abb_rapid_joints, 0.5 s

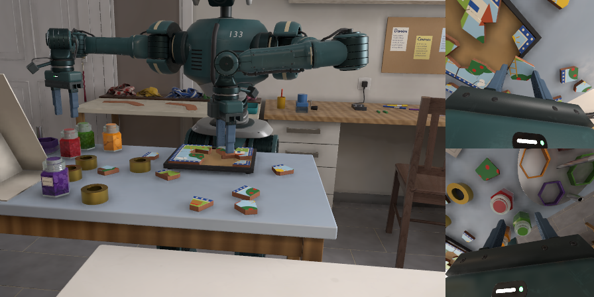R joints 94 83 -90 116 -88 94 47, 369 -389 124, 0 0 -100, -24 -97 0, 61. L joints 93 37 -98 113 -90 84 25, 404 117 78, 0 0 -100, 78 63 0, 50. Torso joints 353. Base. Camera 1349 394 343, -92 -28 -27, -29 96 2
T_ROB_R: MoveAbsJ [94.2,83.0,-90.0,115.7,-87.7,93.7,46.9], vmax, fine, tool0;
T_ROB_R: g_MoveTo 61.2;
T_ROB_L: MoveAbsJ [92.9,37.1,-97.6,112.7,-90.2,83.6,24.6], vmax, fine, tool0;
T_ROB_L: g_MoveTo 50.4;
Set_torso [353.2];
Set_base [0.0,0.0,0.0];

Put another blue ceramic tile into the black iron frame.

T_ROB_R: MoveAbsJ [94.2,83.0,-90.4,115.8,-87.8,93.3,46.9], vmax, fine, tool0;
T_ROB_L: MoveAbsJ [90.0,21.2,-97.8,119.1,-93.8,83.0,97.5], vmax, fine, tool0;
T_ROB_L: g_MoveTo 45.6;
Set_torso [355.9];
Set_base [0.1,-0.1,0.0];
